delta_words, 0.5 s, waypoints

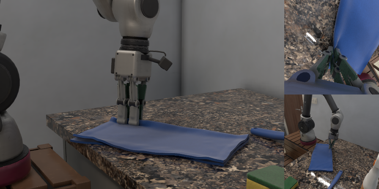R -29 283 1023, -8 99 -14, -46 -16 -88, 5. Camera 308, 0 22 98, 100 1 0

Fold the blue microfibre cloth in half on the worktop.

R right 4 up 4 away 8 cw 2 close 5
